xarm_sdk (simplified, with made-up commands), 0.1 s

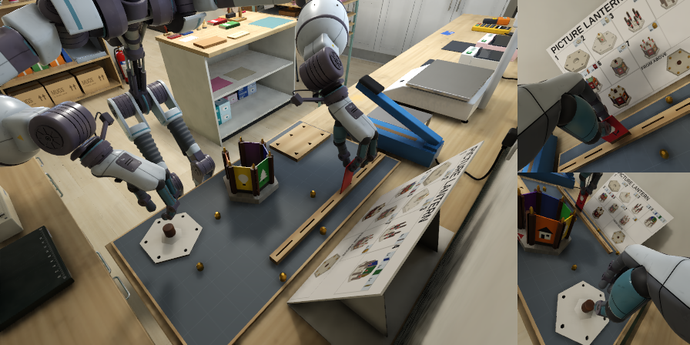R 656 -317 127, 0 0 -100, 86 51 0, 26, tips 22 35 153, 30 81 154, 5 81 154. L 903 116 124, 7 0 -100, -100 -2 -7, 0, tips 22 -47 152, 29 -65 154, 6 -64 154. Base. Camera 1161 -437 610, -57 49 -66, 70 71 -7
right.set_servo_cartesian([655.6, -317.5, 127.5, 180.0, 0.0, 120.8])
right.set_gripper_position(183)
right.move_thumb(21.5, 35.0, 152.9)
right.move_index(29.6, 81.0, 154.4)
right.move_middle(5.4, 80.9, 154.3)
left.set_servo_cartesian([902.6, 116.4, 124.5, -175.8, 0.0, -89.1])
left.set_gripper_position(0)
left.move_thumb(21.6, -46.7, 152.3)
left.move_index(29.1, -64.9, 153.5)
left.move_middle(5.9, -64.4, 154.3)
base.move(0.0, 0.0, 0.0)

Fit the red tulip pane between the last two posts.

right.set_servo_cartesian([655.3, -317.6, 127.7, 180.0, 0.0, 120.8])
right.set_gripper_position(182)
right.move_thumb(21.5, 34.9, 152.9)
right.move_index(29.6, 80.6, 154.4)
left.set_servo_cartesian([890.3, 108.6, 156.0, -175.8, 0.0, -89.2])
left.move_thumb(23.6, -64.4, 145.9)
left.move_index(28.9, -55.4, 149.3)
left.move_middle(6.5, -57.3, 150.9)
base.move(-0.1, 0.0, 0.0)
